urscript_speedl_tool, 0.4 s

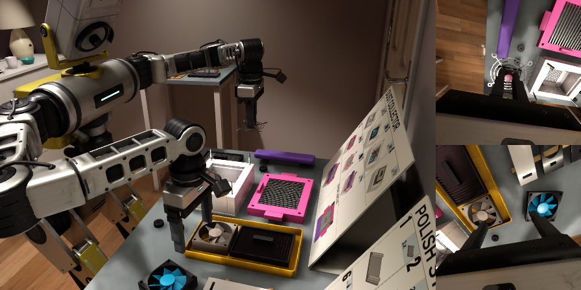R -74 471 601, 0 100 0, -48 0 -88, 92. L 77 408 1019, 0 100 0, -36 0 -93, 16. Base. Camera 1351, -2 43 90, 100 6 0

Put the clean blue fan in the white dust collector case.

speedl(in_tool([-0.011, 0.161, 0.004, 0.00, 0.00, 0.41]), a=5) # right
rq_move(34) # right
speedl(in_tool([0.000, 0.000, 0.000, 0.00, 0.00, 0.00]), a=5) # left
rq_move(231) # left
set_base([0.000, 0.000, 0.000])
